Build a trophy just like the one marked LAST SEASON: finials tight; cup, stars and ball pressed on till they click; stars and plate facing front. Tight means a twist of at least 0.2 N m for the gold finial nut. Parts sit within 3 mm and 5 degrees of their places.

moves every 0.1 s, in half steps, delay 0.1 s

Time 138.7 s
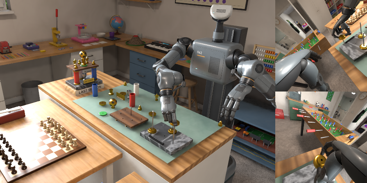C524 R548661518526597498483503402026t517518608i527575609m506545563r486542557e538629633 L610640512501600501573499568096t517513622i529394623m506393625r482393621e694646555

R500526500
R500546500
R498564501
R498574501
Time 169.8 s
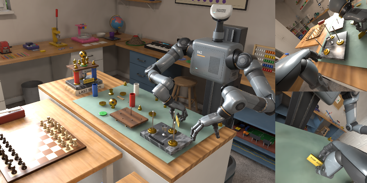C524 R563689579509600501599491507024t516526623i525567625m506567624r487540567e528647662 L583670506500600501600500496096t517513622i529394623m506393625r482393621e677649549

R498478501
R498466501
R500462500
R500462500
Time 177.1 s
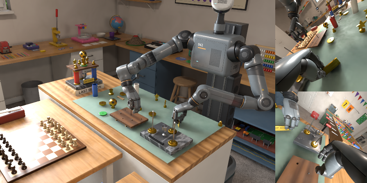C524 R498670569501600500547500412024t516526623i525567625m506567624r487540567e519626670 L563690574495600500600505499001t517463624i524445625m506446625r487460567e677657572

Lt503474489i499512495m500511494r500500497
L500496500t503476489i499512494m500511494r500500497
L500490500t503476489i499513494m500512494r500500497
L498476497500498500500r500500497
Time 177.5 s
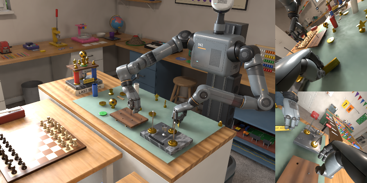C524 R498670569501600500547500412024t516526623i525567625m506567624r487540567e519626670 L563690574495600500600505499000t517460623i524445625m506446624r487460563e677657572

L496460493500496500500r500500497
L490442485500494500500
L485428474500490500500r500499497
L478418464500486500500
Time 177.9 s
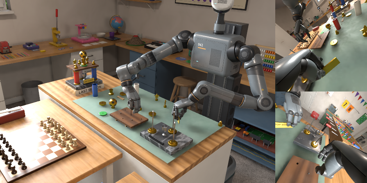C524 R498670569501600500547500412024t516526623i525567625m506567624r487540567e519626670 L562682572495600500600505502000t517460623i524445624m506446624r487460559e675656570

L475414459500484500500
L474410457500484500500r500499499
L474410457501484502500
L471416452499482503500
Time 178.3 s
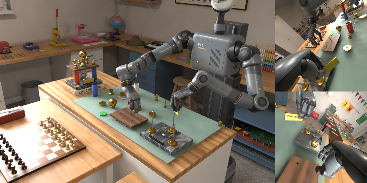C524 R498670569501600500547500412024t516526623i525567625m506567624r487540567e519626670 L556663563494600499599506513000t517460623i524445624m506446624r487458557e664654563

L469426446498480501500
L464446438498478501500
L458468429498474501500
L452488421498470501500
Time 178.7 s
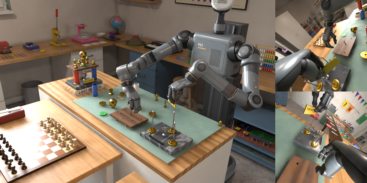C524 R498670569500600500547500412024t516526623i525567625m506567624r487540567e519626670 L549647551493600498596507528000t517460623i524445624m506446624r487458557e652648557

L450504418498468501500
L452522421499470503500
L458538429498474504500
L468558444497480502500
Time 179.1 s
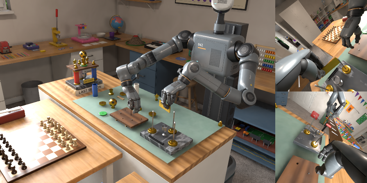C524 R498670569500600500547500412024t516526623i525567625m506567624r487540567e519626670 L539648533494600497587507549000t517460623i524445624m506446624r487458557e641644555

L476578461497484502500
L484590472498488501500
L488592479498492501500
L491580487498494501500
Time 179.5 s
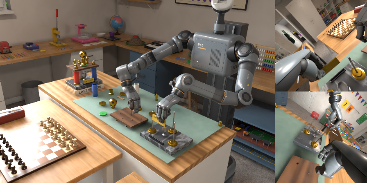C524 R498670569500600500547500412024t516526623i525567625m506567624r487540567e519626670 L532665523494600495579508560000t517460623i524445624m506446624r487458557e639646558

L496560493
L501536497
L502516499
L500506500
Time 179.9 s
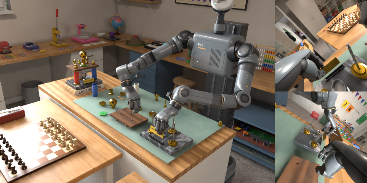C524 R498670569501600500547500412024t516526623i525567625m506567624r487540567e519626670 L531676521494600494578508562000t517460623i524445624m506446624r487458557e639648560

hold
hold
hold
hold
L500506500
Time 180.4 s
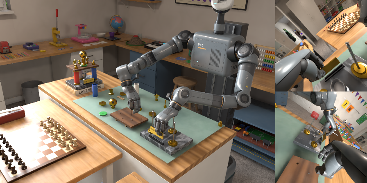C524 R498670569501600500547500412024t516526623i525567625m506567624r487540567e519626670 L531677521494600494578509562000t517460623i524445624m506446624r487458557e639648560

L500514500
L500522500
L500526500
L501524502499502498500
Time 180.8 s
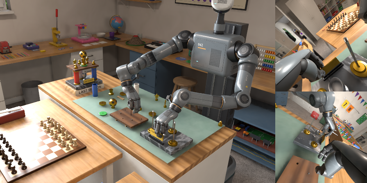C524 R498670569501600500547500412024t516526623i525567625m506567624r487540567e519626670 L531681521494600494578509562000t517460623i524445624m506446624r487458557e639649561

L501518502
L500510500500500500500t504477490i499514495r500499500
L500508500
hold
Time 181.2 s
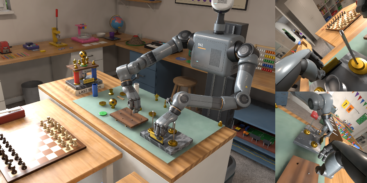C524 R498670569501600500547500412024t516526623i525567625m506567624r487540567e519626670 L531684521494600494578508561000t517460623i524445625m506446624r486457557e640650562

hold
hold
L502502499t502488496i499507497m500506497
Lt500499500i500501500m500501500
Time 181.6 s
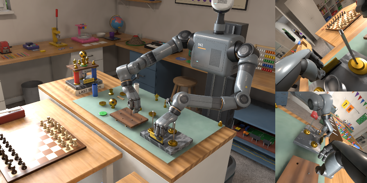C524 R498670569501600500547500412024t516526623i525567625m506567624r487540567e519626670 L531684521494600494578508561000t517460623i524445625m506446624r486457557e639650562

Lt500501500i500499500m500499500
L500498500t500501500i500498500m500498500
L500498500t500501499i500498499m500498499
L500496500t500502500i500497500m500497500
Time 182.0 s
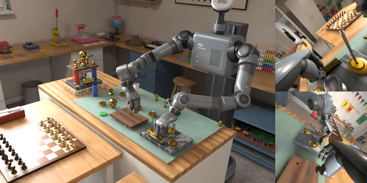C524 R498670569501600500547500412024t516526623i525567625m506567624r487540567e519626670 L531684521494600494578508561003t517463624i524443625m506444625r486457557e639650562

Lt500509500i501492500m500492500r500501504
Lt500508500m500492500r500501505
Lr500501505
Lr500501505
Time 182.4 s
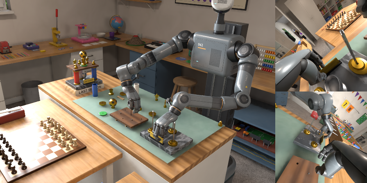C524 R498670569501600500547500412024t516526623i525567625m506567624r487540567e519626670 L531684521494600494578508561018t517470623i525436625m506436624r487458561e639650562

Rt500497501i500503500m500503501 L500498500r500501504
R499498510500496500500t500491501i501509500m500509501e495494511 L500490500r500501504
R498498526500494500500t501486500i501514500m500514500 L502476499r500501502
R497496550500488500500 L508454497
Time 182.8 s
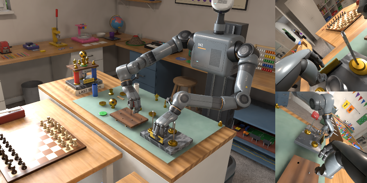C524 R498670570500600500549500413036t516521624i526573625m506573625r487540567e519626671 L532682521494600494578508561020t517471623i525435625m506435624r487459566e639649561

R495494573500482500500 L511434495502502499500e504480478
R493492591499478498500 L517416489
R492492604499476498500m500501500 L524408482502504499500
R491492609499474498500 L533412473502504499500
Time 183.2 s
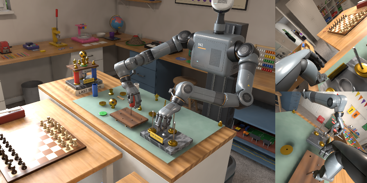C524 R496669587500600499560499420053t517512623i527582625m506581624r487540567e517626683 L534667519495600495579508561020t517471623i525435625m506435624r487460567e640646557

R491492609499472498500 L543420467502506496500
R493494608499472498500 L556436458504508495500
R493494608502474499500 L565448450505508497500
R491494606502476499500 L572458445505508497500
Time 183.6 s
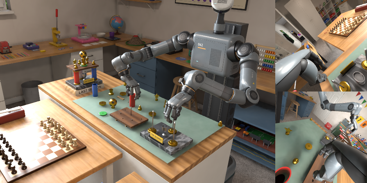C524 R494667611501600497575498434054t517512623i527582625m506582624r487540567e518625700 L545651511496600497582505556020t517471623i525435625m506435624r487460567e644640551

R491496599501476497500 L575462443504510495500
R494500581501480497500 L573464444502510496500
R495504558502484499500 L570466446502510496500
R498504533 L557474455502508496500
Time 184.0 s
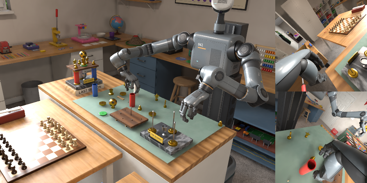C524 R493667631502600497584497446054t517512623i527582625m506582624r487540567e520621713 L561642499499600499586501550020t517471623i525435625m506435624r487460567e653636546

R499502513502496499500 L540482466503504498500
R499502506 L523488480503502498500
L511494491
hold
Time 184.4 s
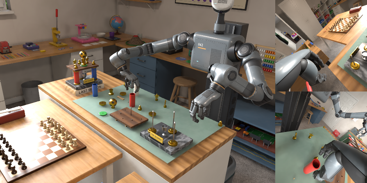C524 R493668634502600498586497449054t517512623i527582625m506582624r487540567e521620715 L569639493500600502588499547020t517471623i525435625m506435624r487460567e657632544

hold
hold
R502506499t500501500e499496503
R503516498t500507500i500497500m500497500r500500499
R506528498t500503500i500498500m500498500r500499500
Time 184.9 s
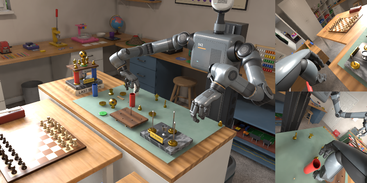C524 R493669634502600498586497449053t517512623i527582625m506582624r487540567e520620715 L569639492501600502588499547020t517471623i525435625m506435624r487460567e657632544

R508534497500502500500t500504500i500498500m500498500r500499500
R503532498t500511499i500494499m500494499r500500498
R502526499t500502500i500496500m500495500r500501500
R502516499t500503500i500495500m500496500
